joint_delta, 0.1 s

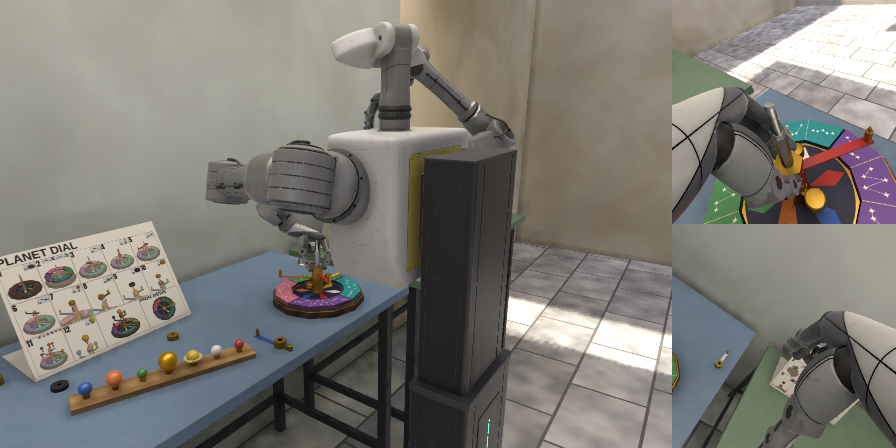R joints -9 90 58 122 98 -100 31, 408 -526 521, 0 0 -100, 100 0 0, 104, tips 9 -10 133, 25 112 135, 7 113 135, -11 113 131. L joints 87 0 -87 59 135 -66 -52, 460 -235 109, -34 18 -92, 50 87 -2, 25, tips 15 -30 134, 26 -71 136, 7 -71 135, -11 -46 60. Torso joints 791. Base. Camera -434 815 611, 59 -76 -26, -79 -61 -1

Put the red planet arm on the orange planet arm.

L498499500498498500499485t498486496i498509497m500506498r500501501 B500500500
